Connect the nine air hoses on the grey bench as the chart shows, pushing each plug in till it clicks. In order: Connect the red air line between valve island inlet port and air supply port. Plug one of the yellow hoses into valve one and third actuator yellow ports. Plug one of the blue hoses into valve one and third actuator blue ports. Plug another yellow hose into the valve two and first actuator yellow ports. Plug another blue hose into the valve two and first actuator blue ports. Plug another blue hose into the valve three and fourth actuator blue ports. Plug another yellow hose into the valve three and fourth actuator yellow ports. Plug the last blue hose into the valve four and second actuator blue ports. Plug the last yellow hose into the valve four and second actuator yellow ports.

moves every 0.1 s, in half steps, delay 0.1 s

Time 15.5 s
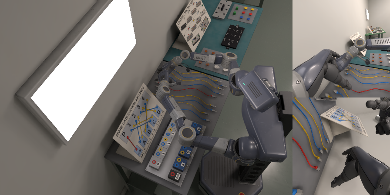C557 R483883543431569521455482413067t515491624i515602625m506543574r490540566l479539560e604858546 L503852516533579551527544414067t515509624i515398625m506457574r490460566l479461560e520829395

R500506498505498503500t500511500i500489500 L560524498490518500500t500490499i500511497
R502510500507498504500t500511500i500488500 L578530499486526499500t500492495i500510491
R502512502507496504500t500512500i500488500 L590538500484530501500t500490489i501513482
R502512502509496504500t500512500i500489500 L594540500482530500500t501488483i501511485
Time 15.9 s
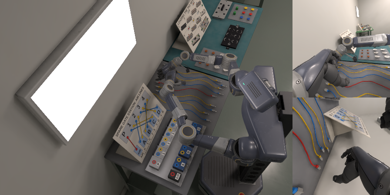C557 R483884543429567523457485411046t515504625i515588626m506543574r490540566l479539560e604860546 L515858516539583540516537409046t515496623i515413622m506457574r490460566l479461560e521829398

R500510500509496504500t500510500i500488500 L596542499482530498500t501490487i501510492
R500512500508496502500t500510500i500488500 L596542499482528498500t501488492i501510498
R500512500508496502500t500509500i500488500 L594546499482528500500t500490497i501512500
R500512500509496504500t500509500i500494500 L590552498484526501500t501489499i501505500
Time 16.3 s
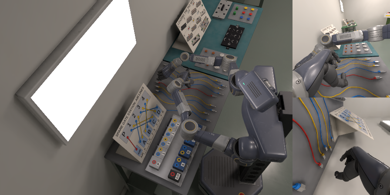C557 R482888545427564525460490409023t515519625i516570626m506543574r490540566l479539560e604862545 L538869516547587516493522403021t517480607i517430608m506457574r490460566l479461560e524830405

R502512502509496504500 L586560497483522503500i501504500
R502512502507496504500t501512497i502486496m500500499r500500499l500500499 L578570495483520503500t500495500i500502500
R502512500507496504500t500502500i500497500m500501500r500501500l501500500 L571576494483520503500t499504500i500505499
R500518500507496504500t500508498i500492498m500500499r500500499e496506497 L558578495485518503500t500495496i502513494m500500498r500500498l500500498
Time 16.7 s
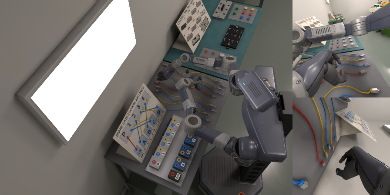C557 R482891545424560526463494407006t516531623i517559624m506543574r490540566l478539559e604865544 L556883515547588497476509403009t517471606i518436608m506457574r490460566l479461560e529834414

R500522500508498502500t502521493i503482493m500500497r500500497l500500498e496508497 L548574495487516504500t500499500i500501500m500499500r499500500l501500500
R500522500t499499501i499504501m500500501r499500500l499500500e497514493 L535562497491512502500t501491497i501505498m500500499r500500499l500500499
R502522498502498500500r500500501l500500501e495514493 L523548496496508501500t501501502i499493503m500500501r500500501l500500501
R502518498i498512503 L511530498t500502501i499495502m500500501
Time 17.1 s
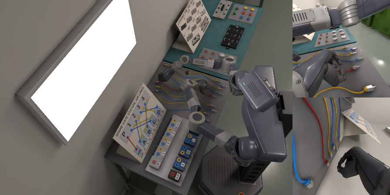C557 R482895546423558528465498407000t516540622i518552622m506544572r490540564l478539558e603867543 L564897514544588485466501406004t517468605i519442606m506456573r490460565l479461559e536840422

R503512496t500496501i499504501 L505516497
R501504496 L500504498500500500500
hold
hold
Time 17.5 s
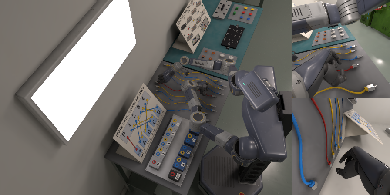C557 R482898546423558527465498406009t515530625i516563626m506544575r490540566l479539560e603868542 L565902514544588483464500407008t517470606i518437608m506456574r490460566l478461560e538843423

L505498497
hold
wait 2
R502498498
R502504498
